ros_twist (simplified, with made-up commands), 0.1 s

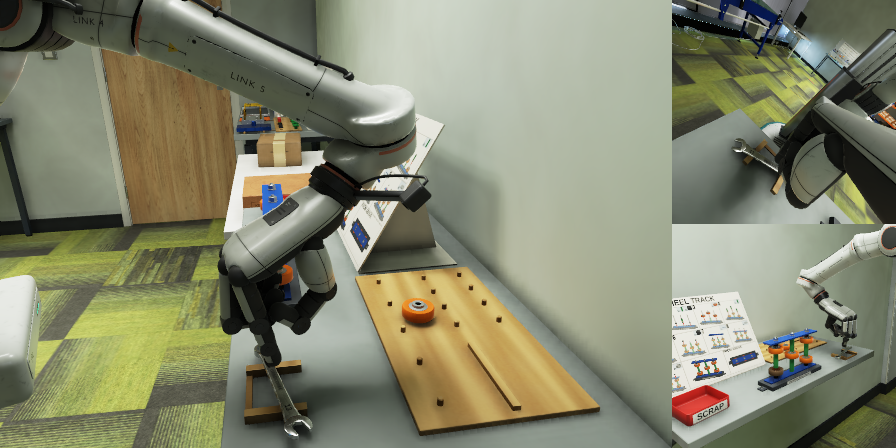R 465 -327 857, -7 -1 -100, -99 8 7, 0, tips 30 63 114, 24 68 177, 9 62 106, -14 57 94, -32 55 85. Base. Camera 313 -785 1192, 43 83 -35, 88 -47 -2

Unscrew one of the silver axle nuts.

twist: {linear: {x: 0.029, y: 0.082, z: 0.069}, angular: {x: -0.11, y: 0.09, z: 0.91}}
gripper: {position: 0.000}
thumb: {thumb_x: 0.000, thumb_y: 0.000, thumb_z: 0.000}
index: {index_x: 0.000, index_y: 0.000, index_z: 0.000}
middle: {middle_x: 0.000, middle_y: 0.000, middle_z: 0.000}
ring: {ring_x: 0.000, ring_y: 0.000, ring_z: 0.000}
little: {little_x: 0.000, little_y: 0.000, little_z: 0.000}
cmd_vel: {linear: {x: 0.000, y: 0.000}, angular: {z: 0.00}}
